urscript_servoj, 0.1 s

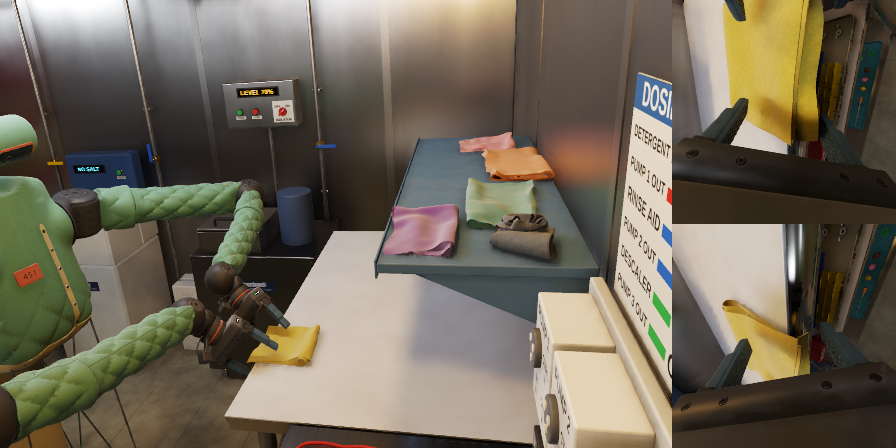R joints 84 36 -101 122 -152 68 -6, 742 11 898, 72 25 -65, -62 -20 -76, 86. L joints 81 51 -98 128 25 -67 -9, 734 127 898, 75 -16 -64, -62 14 -77, 86. Torso joints 627. Base. Camera 1285 -1011 1646, -29 89 -34, 96 28 -8
servoj([1.4746, 0.6276, -1.7561, 2.1336, -2.6464, 1.1847, -0.1121]) # right
rq_move(56) # right
servoj([1.4098, 0.8839, -1.7027, 2.2354, 0.4422, -1.1694, -0.1604]) # left
rq_move(56) # left
set_torso([0.627])
set_base([0.000, 0.000, 0.0000])

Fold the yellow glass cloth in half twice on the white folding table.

servoj([1.4775, 0.6295, -1.7542, 2.1366, -2.6480, 1.1874, -0.1134]) # right
rq_move(60) # right
servoj([1.4121, 0.8871, -1.6989, 2.2383, 0.4453, -1.1679, -0.1604]) # left
rq_move(61) # left
set_base([0.000, 0.000, -0.0001])
